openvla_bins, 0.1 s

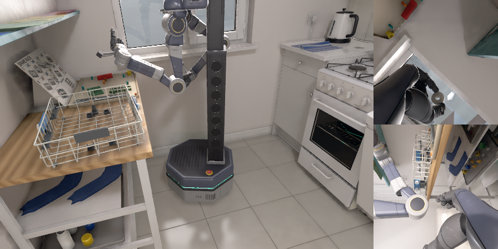R -13 -283 1425, 23 8 -97, -78 61 -13, 96, tips 15 -12 123, 21 106 124, 4 106 125, -13 106 122, -29 104 102. L -399 -494 1231, -18 -98 13, 35 -19 -92, 12, tips 16 -28 124, 15 -66 125, 7 -44 66, -10 -42 58, -21 -41 53. Base. Camera 1328, -6 -86 -50

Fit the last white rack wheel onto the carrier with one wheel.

121 118 126 125 126 132 255 128 129 128 128 127 128 128 127 128 128 127 128 128 127 129 128 128 128 128 128 128 0 128 128 128 128 128 128 128 128 128 128 128 128 128 128 128 128 128 128
